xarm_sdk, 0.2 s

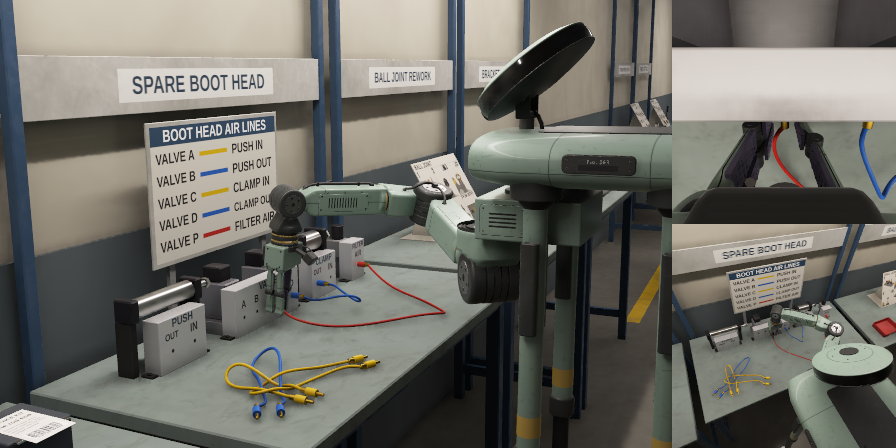R 728 9 50, 12 0 -99, 0 -100 0, 27. Base. Camera -280 1595 576, 47 -87 -18, -88 -47 -2
arm.set_servo_cartesian([728.1, 8.6, 49.9, -180.0, -6.9, -0.1])
arm.set_gripper_position(194)
base.move(0.0, 0.0, 0.0)

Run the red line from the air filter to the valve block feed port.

arm.set_servo_cartesian([727.9, 8.5, 49.8, -180.0, -6.9, -0.1])
base.move(0.1, 0.0, 0.0)
